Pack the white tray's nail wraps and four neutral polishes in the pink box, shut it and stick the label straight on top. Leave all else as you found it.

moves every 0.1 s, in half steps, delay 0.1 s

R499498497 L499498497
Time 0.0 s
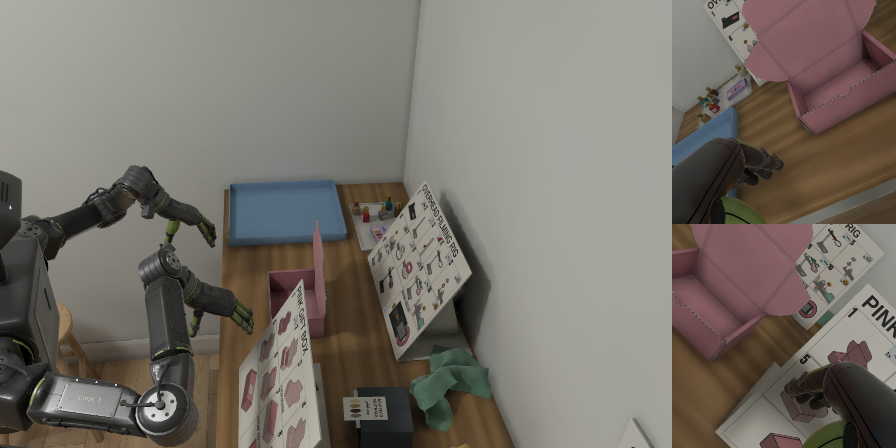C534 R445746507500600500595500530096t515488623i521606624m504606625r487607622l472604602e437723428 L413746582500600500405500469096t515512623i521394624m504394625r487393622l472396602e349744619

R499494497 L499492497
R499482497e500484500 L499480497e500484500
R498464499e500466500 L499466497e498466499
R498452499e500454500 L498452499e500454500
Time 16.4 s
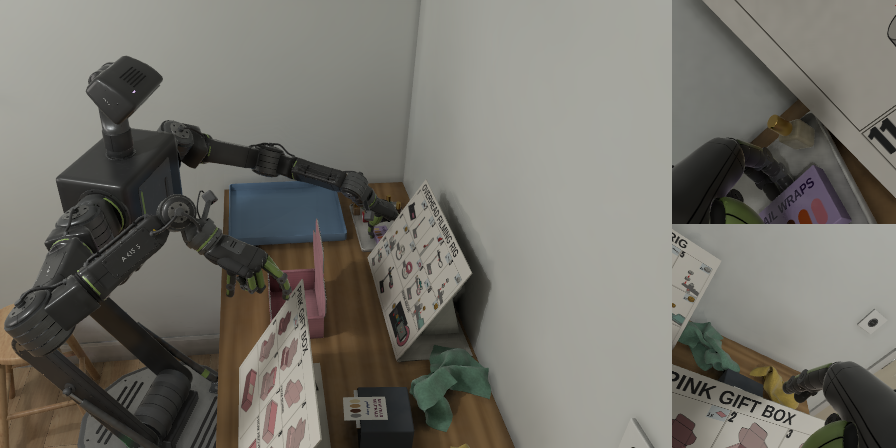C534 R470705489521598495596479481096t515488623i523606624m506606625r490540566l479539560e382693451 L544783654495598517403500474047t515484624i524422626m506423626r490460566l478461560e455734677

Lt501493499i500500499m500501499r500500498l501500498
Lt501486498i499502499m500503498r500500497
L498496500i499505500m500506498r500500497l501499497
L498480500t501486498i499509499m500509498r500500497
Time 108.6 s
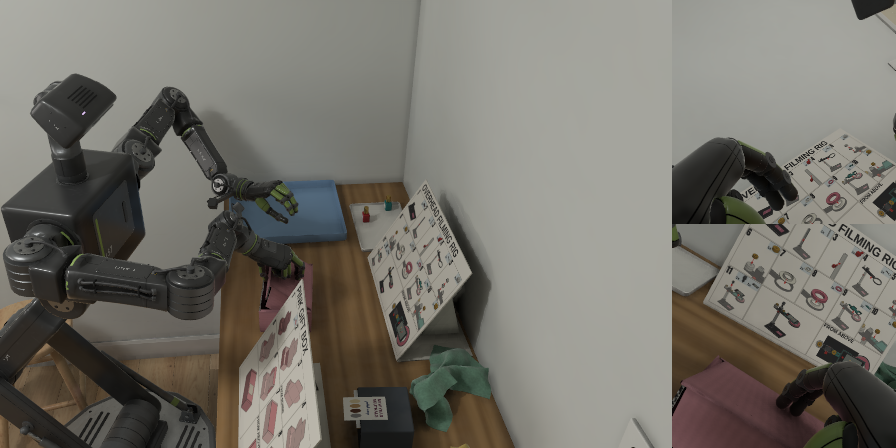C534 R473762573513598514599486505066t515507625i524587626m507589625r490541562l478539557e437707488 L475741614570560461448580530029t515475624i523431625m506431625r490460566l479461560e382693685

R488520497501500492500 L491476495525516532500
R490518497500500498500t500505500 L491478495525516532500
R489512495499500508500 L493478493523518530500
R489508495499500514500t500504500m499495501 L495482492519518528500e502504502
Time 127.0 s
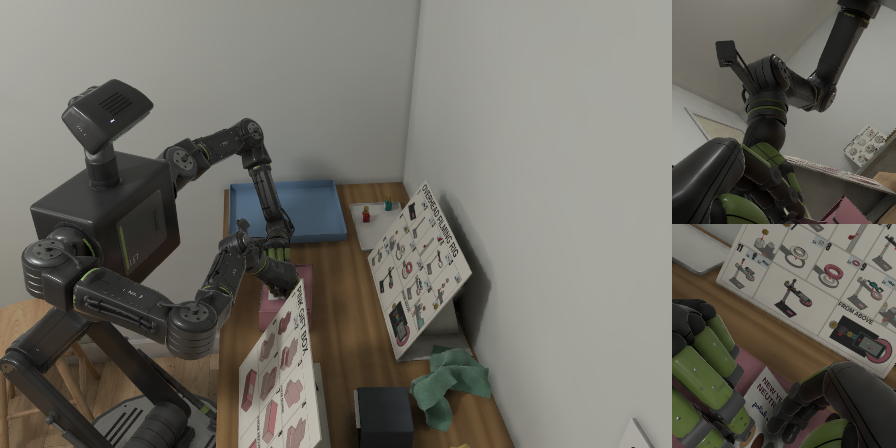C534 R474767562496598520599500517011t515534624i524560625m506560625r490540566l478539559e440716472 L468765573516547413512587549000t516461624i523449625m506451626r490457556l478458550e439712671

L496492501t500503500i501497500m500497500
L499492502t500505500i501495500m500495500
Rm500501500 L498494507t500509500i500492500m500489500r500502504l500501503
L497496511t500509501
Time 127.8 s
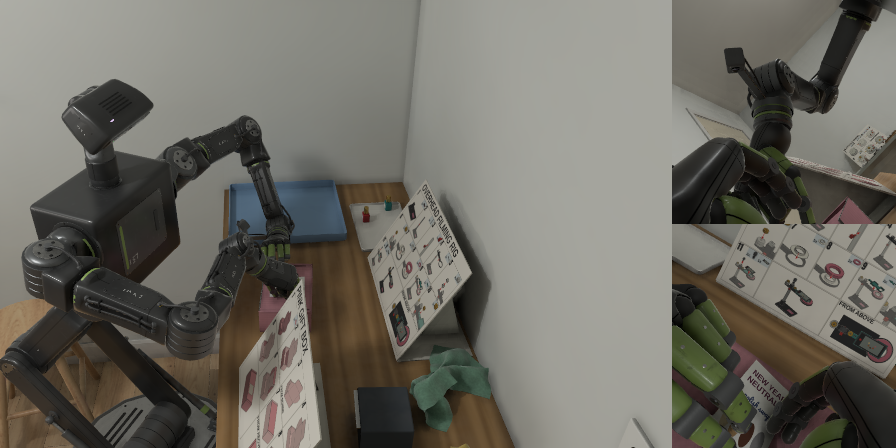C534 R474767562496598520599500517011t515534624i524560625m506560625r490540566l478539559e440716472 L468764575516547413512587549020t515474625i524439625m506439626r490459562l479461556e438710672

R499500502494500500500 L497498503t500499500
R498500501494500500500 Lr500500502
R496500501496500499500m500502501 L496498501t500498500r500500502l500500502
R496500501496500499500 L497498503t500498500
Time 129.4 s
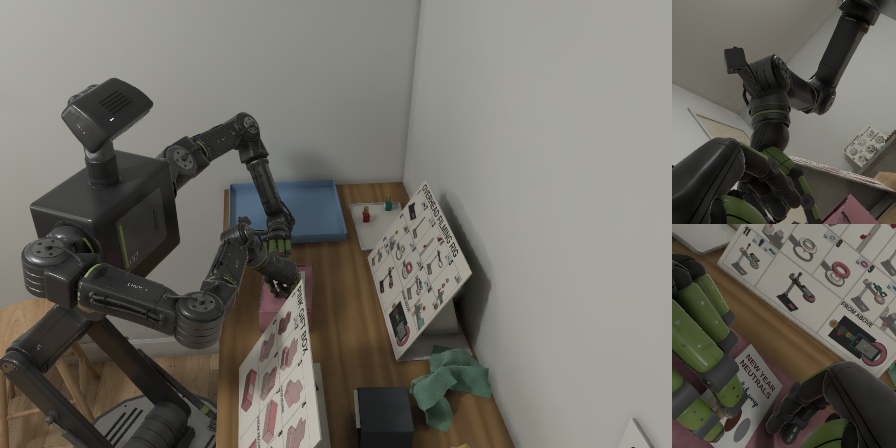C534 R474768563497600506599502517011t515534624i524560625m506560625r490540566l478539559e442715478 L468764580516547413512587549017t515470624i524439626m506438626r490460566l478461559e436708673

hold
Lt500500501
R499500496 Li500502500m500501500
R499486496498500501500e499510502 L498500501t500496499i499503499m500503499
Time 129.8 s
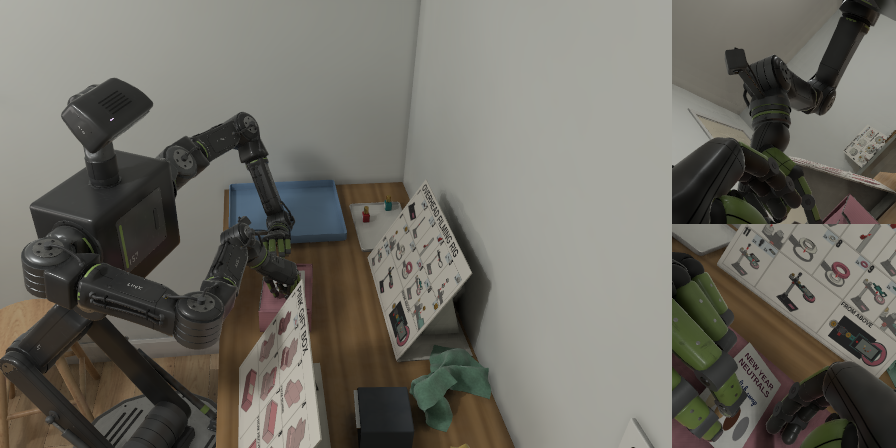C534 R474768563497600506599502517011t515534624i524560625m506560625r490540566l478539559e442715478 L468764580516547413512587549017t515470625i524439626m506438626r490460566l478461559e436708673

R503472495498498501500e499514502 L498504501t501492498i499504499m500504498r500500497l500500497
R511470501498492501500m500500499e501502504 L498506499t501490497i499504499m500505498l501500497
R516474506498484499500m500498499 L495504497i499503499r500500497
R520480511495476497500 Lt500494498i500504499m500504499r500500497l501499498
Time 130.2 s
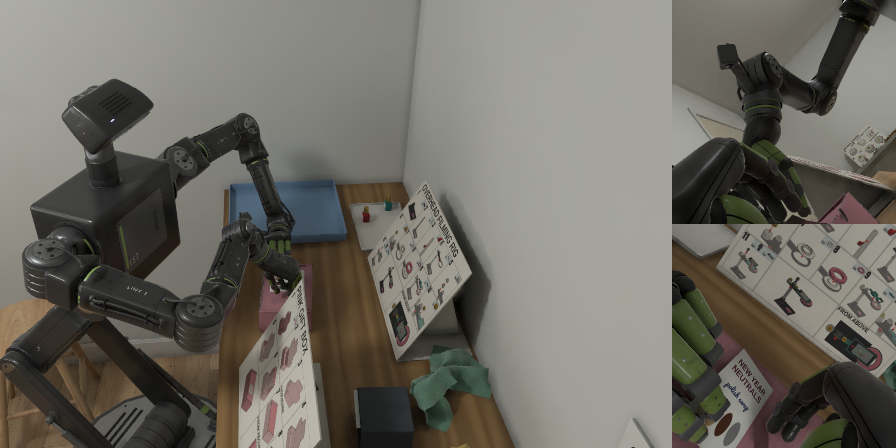C534 R476763563496600505598503521012t515534624i524560625m506562626r490540566l478539559e442716479 L468765580516547413512587549004t516462622i523443624m506443624r490460563l479461557e437709672

R520486513493474498500 L497498497i500503499r500500497l500500498
R522488512493474498500 L500496485r500500497l500500498
R520490513496474499500 L499494475t500498500i500502500m500502500r500500497l500500498
R510494507498484501500 L500494471t500497500l500499498
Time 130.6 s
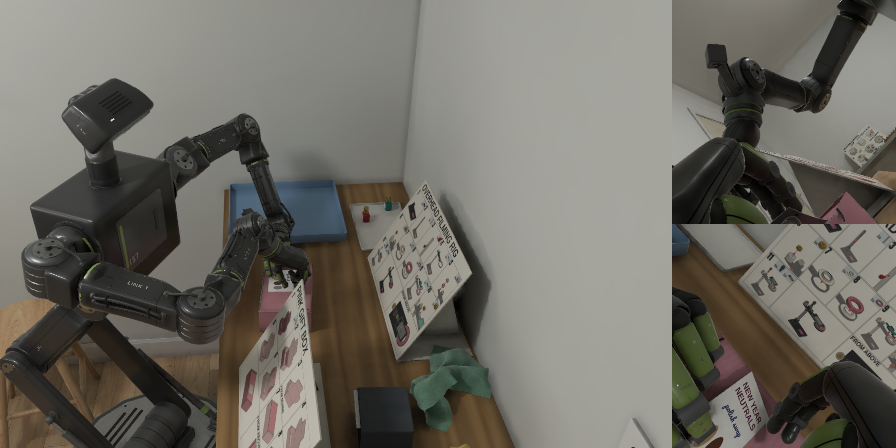C534 R481760566497600499592503540012t515533624i524560625m506560626r490540566l478539559e443713481 L467765578515547413512587549000t516459622i523446624m506446623r490460560l479460554e437710672

L500496473r500499498l500499498
L497498476t500496499i499503499m500503499l500499498
L496498480t500495499i499504499r500499499
L498500486r500499499l500499499
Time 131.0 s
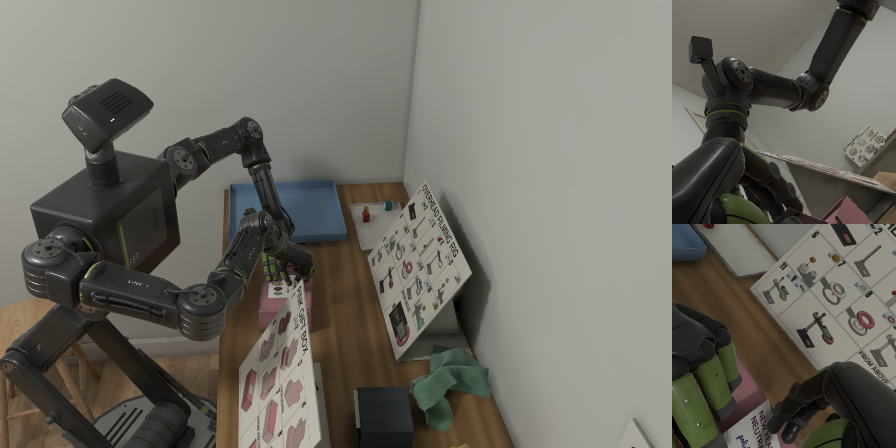C534 R482760566497600498590503544012t515533624i524560625m506560626r490540566l478539559e443713481 L468765573515547413512587549000t516459622i523446624m506447624r490459558l479459552e439712671

L497502490m499503499
Lt501494498i500504499m499504499r499499499
L497498497r499499499
Li499505499
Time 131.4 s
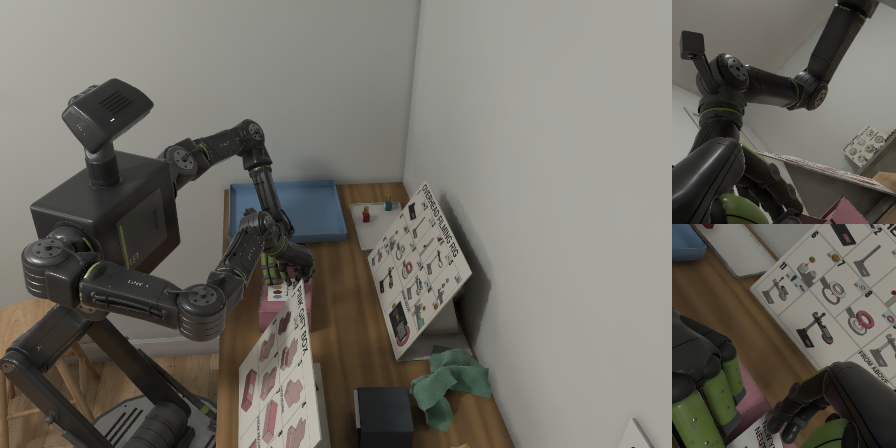C534 R482760566497600498590503544012t515533624i524560625m506560626r490540566l478539559e443713481 L468766571516547413512587549000t516459623i523447625m506447624r490458556l478458551e440712670

Lt501493497r500499499
Lm500504498
hold
R498500499 Lt500496499i500502499m500502499
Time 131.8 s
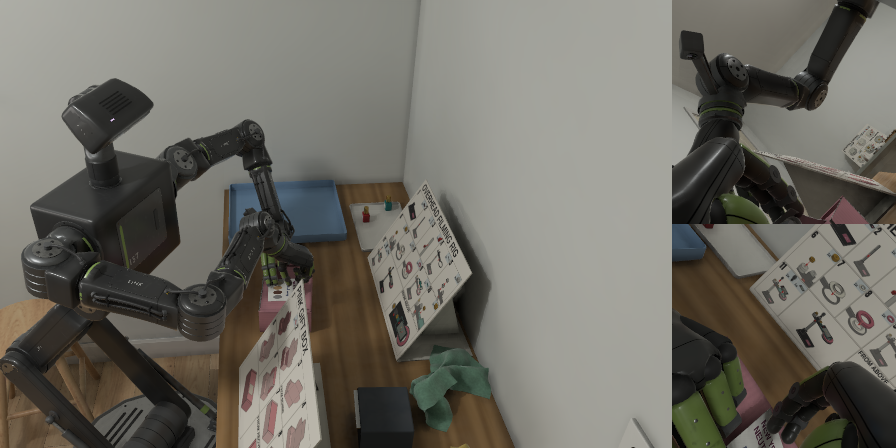C534 R482760566497600498590503544012t515533624i524560625m506560626r490540566l478539559e443713481 L468765571516547413512587549000t516459623i523448625m506448624r490457556l478458551e440712670

R498506499 L498494501t500500501i500499500m500499500
R498512499 L498492501t500502500i500497500m500497500
R498514499 L498492501t500504500i500495500m500495500
R498514499 L498494501t500505500
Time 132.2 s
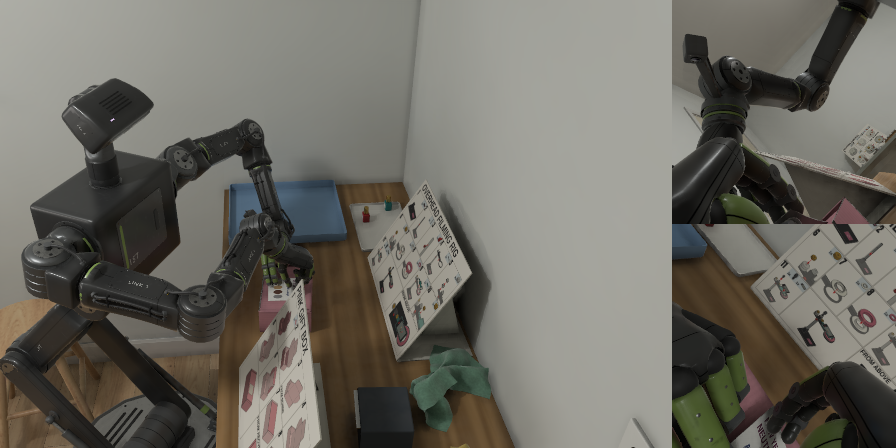C534 R482762566497600498590503544012t515533624i524560625m506560626r490540566l478539559e443714481 L468765571516547413512586549000t516460623i523446625m506446624r490457556l478458551e439712671

R498514499
R498514499
R498516499 Lt500501500
R498516499
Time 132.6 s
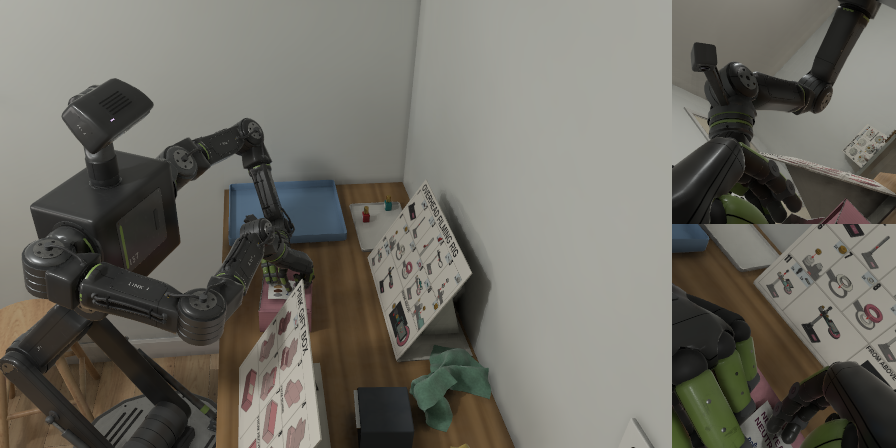C534 R482766566497600498590503544012t515533624i524560625m506560626r490540566l478539559e442716481 L468764571516547413512587549007t516465623i523442625m506442624r490457556l478458551e439712671

R498516499
R498514499
Ri500502501 Lt501499499
L494496500
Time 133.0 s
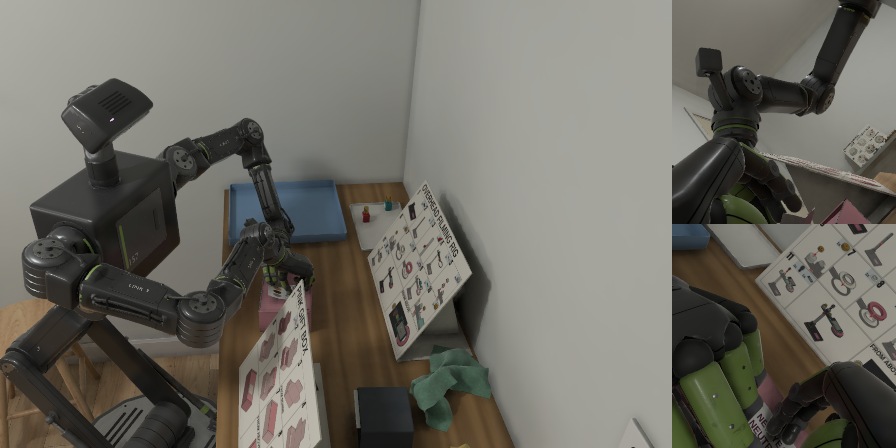C534 R482767567498600499590503544011t515533624i524558625m506559625r490540566l478539559e442717481 L468764571516547413512586549010t515467624i523442625m506442624r490457556l478458551e439712671

Ri500503501 L490496501t502497499
Rm501502501 L490496501t502495499
Rt500500501i500504501 L490494503
L490494503t503493498
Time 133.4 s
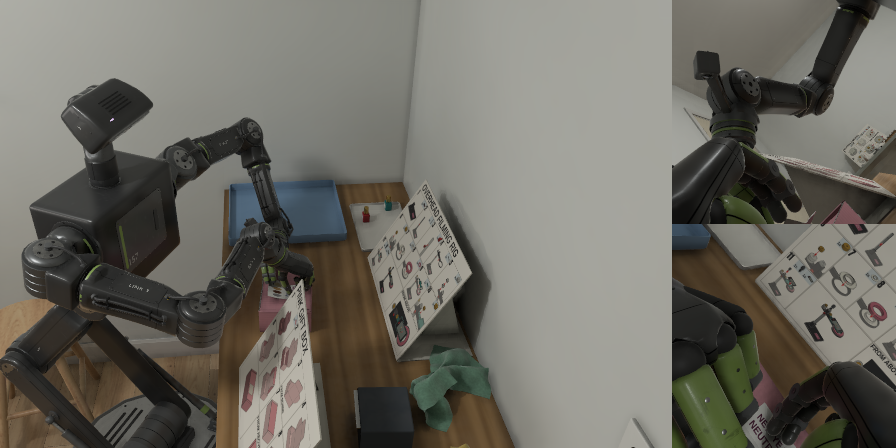C534 R482767567497600499590503544010t515533624i523559625m506559625r490540566l478539559e442717481 L467764572516547413512586549012t514469624i523442625m506442624r490457556l478458551e439711671

L490496501t504492498
Rm500503501 L490496501t505490497
Rt500499500i501504501 Lt506490497
L490496501t507489497
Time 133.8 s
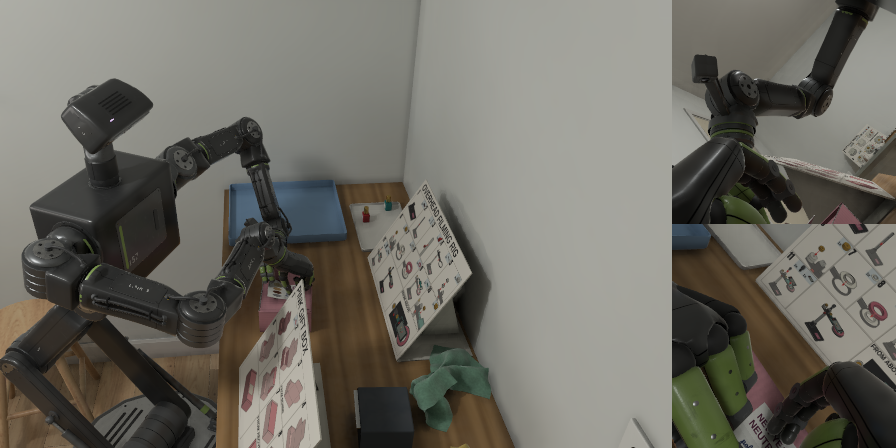C534 R482767567497600499590503544011t515534625i523560625m507560625r490540566l478539559e442717481 L466764572516547413512586549012t513469624i523442625m506442624r490457556l478458551e439711671

Rt500498500 L490496501t507489497
L488496503t507489497
Ri501504501 L488496503t508489497
Rm500503501 L488496501t508489497
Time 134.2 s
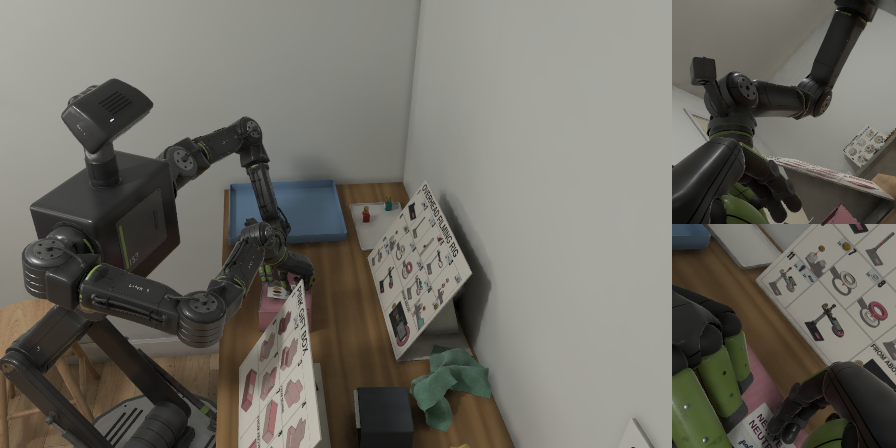C534 R482767567497600499590503544012t515533624i523559625m506560625r490540566l478539559e442717481 L465764572516547413512587549006t516464623i523442625m506442624r490457556l478458551e438710672

L492498500t499501501i500497500m500497500r500501502l500501501
Rt500501500i501505502 Lt495508503m500497501r500502506l501502505
R497512497 L498500499t495509503m500497501r500501505l500501504
L496500501t497507502r500501503l501502504
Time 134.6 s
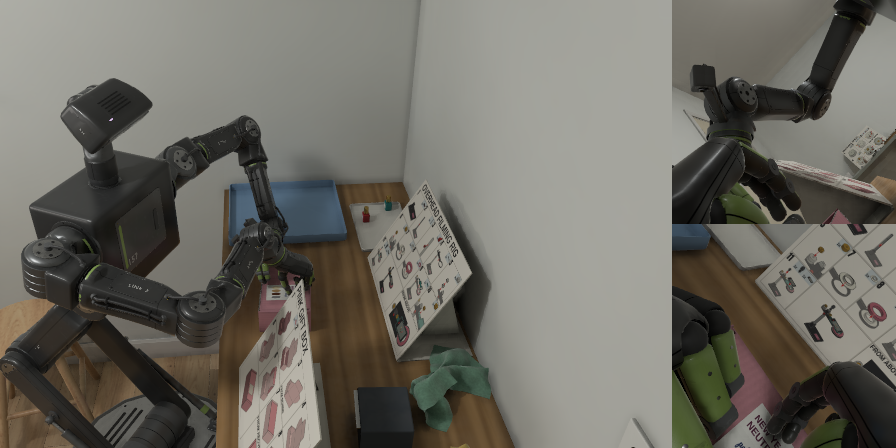C534 R482767567498600499590502544012t515533625i523559625m506560625r490540566l478539559e442717481 L463764572516547413512587549008t517462623i523440625m506440625r490459560l479460554e438710672

L492498502r500500502l501502503
L490498503r500500502l501501503
Ri502506502 L492498500r500500502
L492498500r500500502
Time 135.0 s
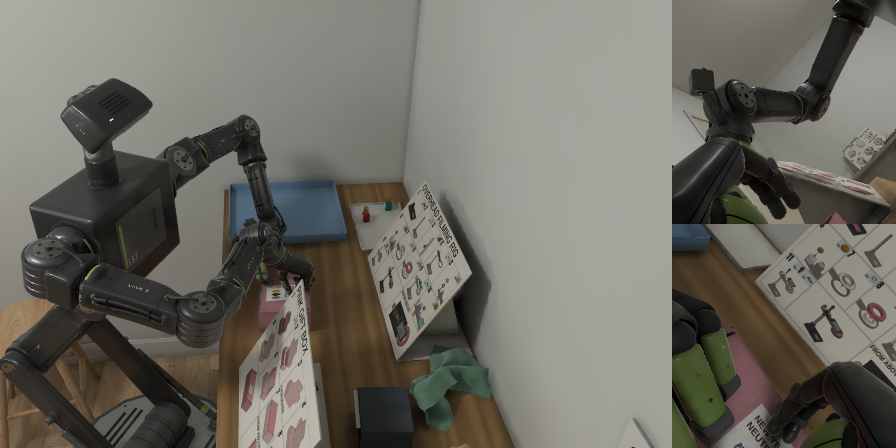C534 R482767567498600499590502544011t515534624i523559625m506561625r490540566l478539559e442717481 L461764573516547413512587549013t515467624i523439625m506439625r490459563l479461558e437709672

L490500501r500500502l500500501
Ri501507502 L492500500r500500502l500500501
hold
Rm500501502
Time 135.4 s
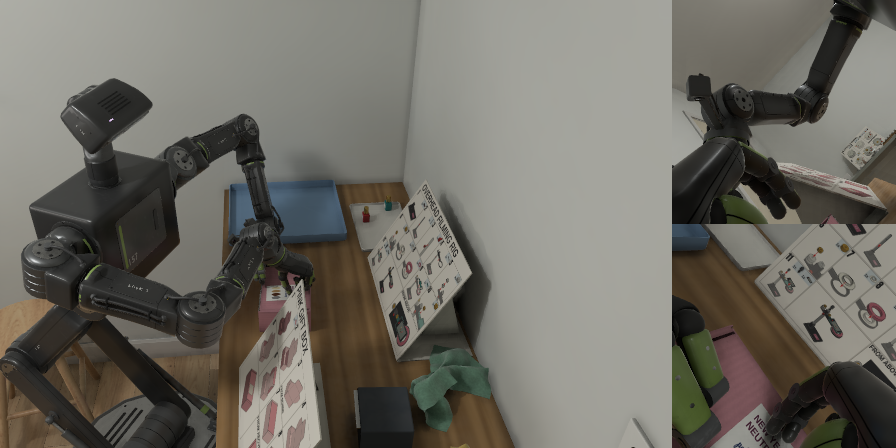C534 R482767567498600499590502544012t515533624i524559625m506561625r490540566l478539559e442717481 L460764573516547413512587549013t515467624i523439625m506439625r490459565l479461559e436709672

Ri501508502
hold
Ri501508501
R497512497 L501498502
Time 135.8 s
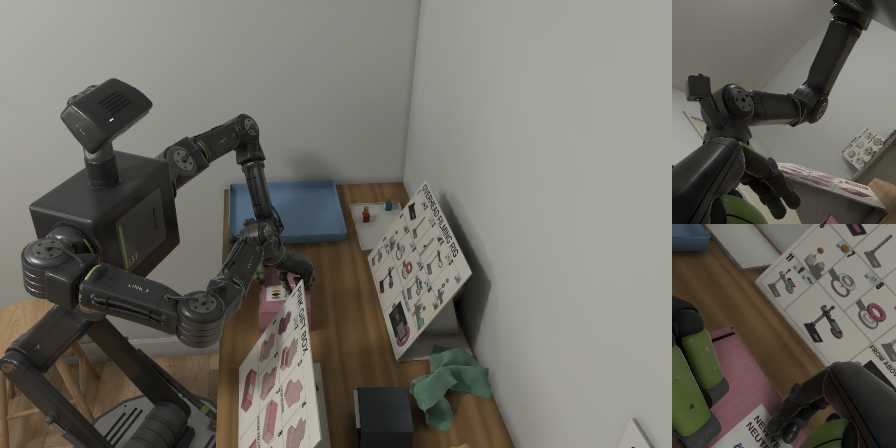C534 R482767567498600499590502544012t515533624i524560625m506560625r490540566l478539559e442717481 L460764573516547413512587549013t515467624i523439625m506439625r490459566l479461559e436709672

R495500497e502492501 L498492523
R489490497 L499484546t500503500i500496500m500496500
R468488497i501503501 L497474561
R451490495i500496499m500499499 L494464566t500506500i500494500m500494500
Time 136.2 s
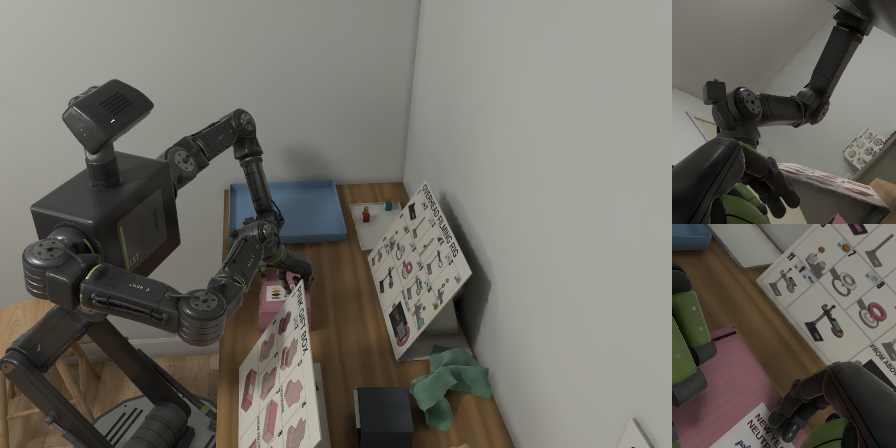C534 R479766567497600498590503544016t515533624i525567627m506562627r490540566l478539559e442716480 L460761583516547413512587549018t515470624i523436625m506436625r490459566l479461559e431703675

R463508496i499494499 L491456571t500508500i500493500m500493500
R485524498i499494499 L491450576t500506500i500495500m500495500
R496518499500498500500m500499499 L493448575t500511500i500490500m500490500
L496448572t500505500i500495500m500495500
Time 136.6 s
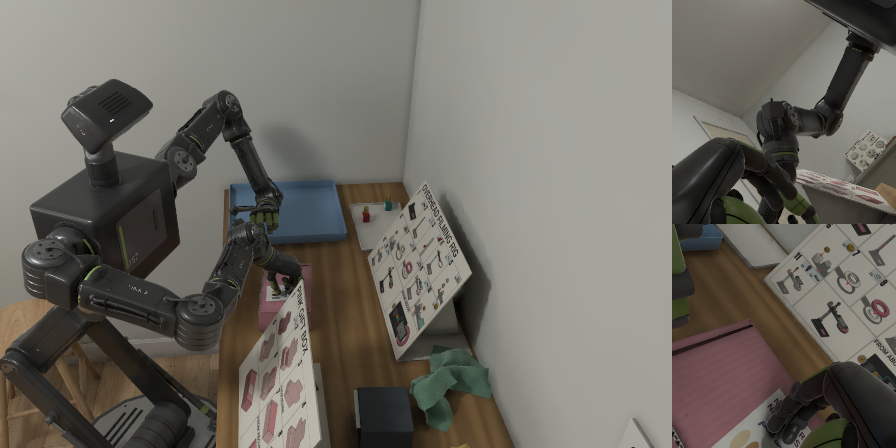C534 R475768566498600499590502544012t515533624i524561625m506560625r490540566l478539559e442718479 L458751599516547413512586549035t515478624i523428625m506428625r490459566l479461559e421690677

Rm500501500 L493448571t500513500i500487500m500488500
L492452565e456464500
R494498495 L493470540
R490488495 L497490511
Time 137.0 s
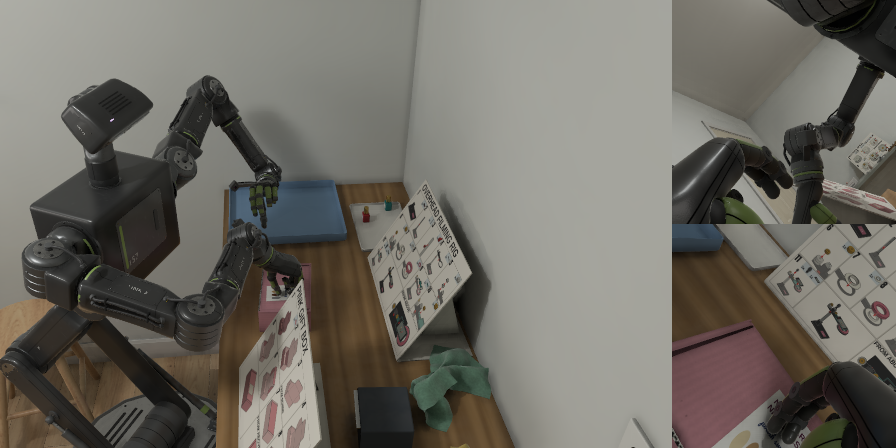C534 R475767566498600499590502544012t515533625i524561625m506560625r490540566l478539559e442717479 L457741613516547413512586549059t515490624i523416625m506417625r490459566l479461559e412682677

R476486496
R463492496
R472508498
R489520499
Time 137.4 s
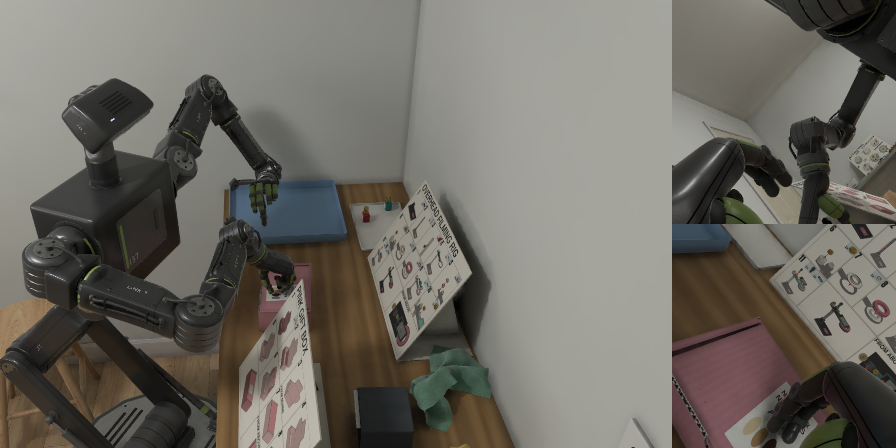C534 R469767566498600498590503544012t515533625i524560625m506560625r490540566l478539559e441718478 L457741613516547413512587549060t515491624i523416625m506416625r490459566l479461559e412682677

R498516499e497518505
hold
hold
Ri500502501
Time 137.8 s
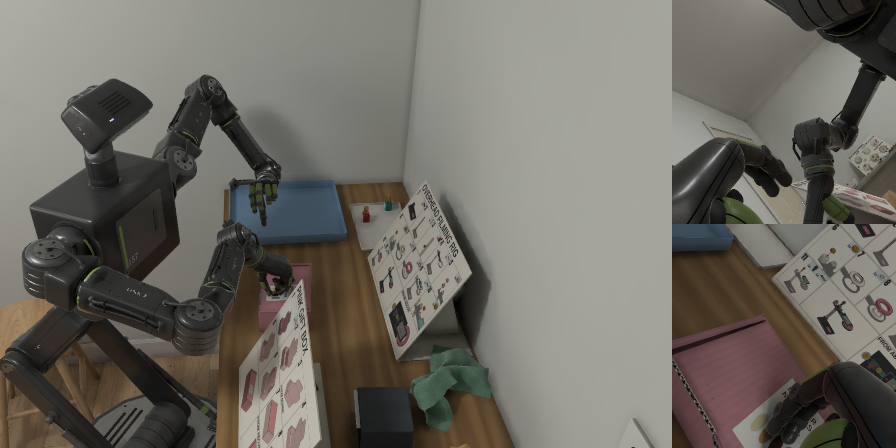C534 R469768566498600499589502545011t515533625i524559625m507560625r490540566l478539559e441720478 L457741613516547413512587549060t515491624i523416625m506416625r490459566l479461559e412682677

Rm500501501
Ri500503501
hold
Ri501503501
hold
Ri501504501m501502501
L501498498
hold
Ri501504501
hold
Ri501505502
Rm500502502
R498494499
R499470496
R492444494t500494500i500507500m499506500
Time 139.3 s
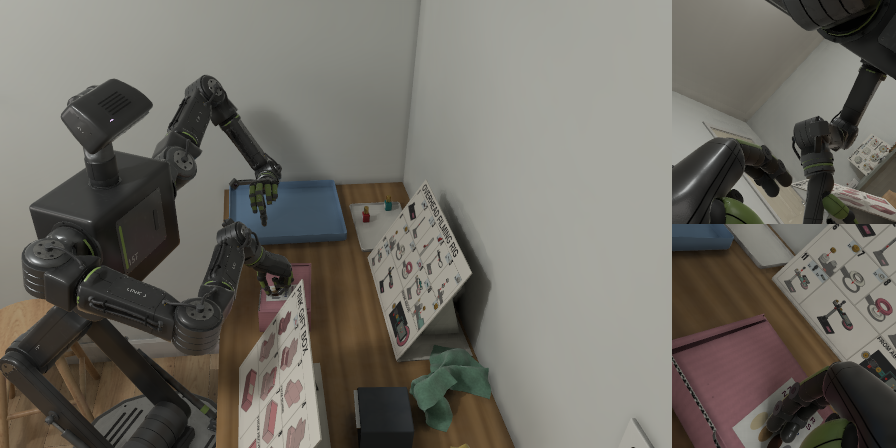C534 R469765566498600498589503545014t515533625i525564627m507562627r490540566l478539559e441718478 L457742613516547413512587549060t515491624i523416625m506416625r490459566l479461559e412682677

R473432487i499503499m499504499
R454430476t500490500i499506499m500508499
R436428466t500489500i500508499m500510499
R428426460
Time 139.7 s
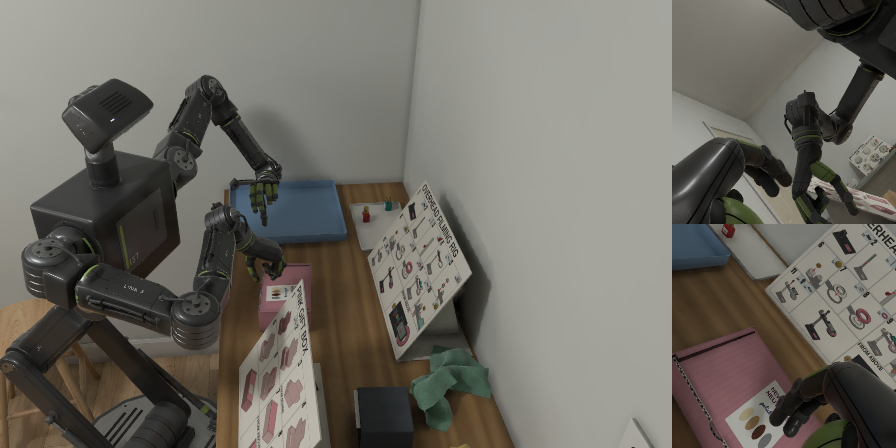C534 R460750561498600499589503545032t515523625i524571626m506571626r490540566l478539559e441711473 L457741613516547413512587549060t515491624i523416625m506416625r490459566l479461559e412682677

R427426455t500486500i500514500m500514500e494454471
R443446462
R474474481
hold
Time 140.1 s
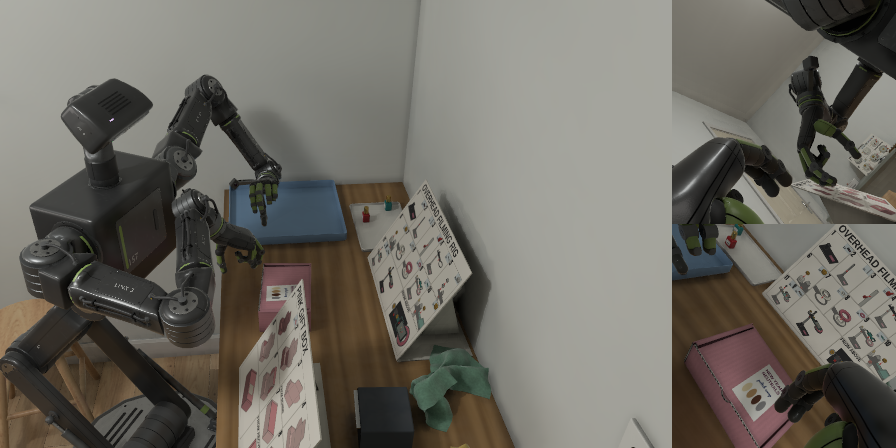C534 R448739554498600499590502544059t515510625i524584626m506584626r490540566l478539559e440704468 L457741613516547413512587549060t515491624i523416625m506416625r490459566l479461559e412682677

hold
hold
hold
hold
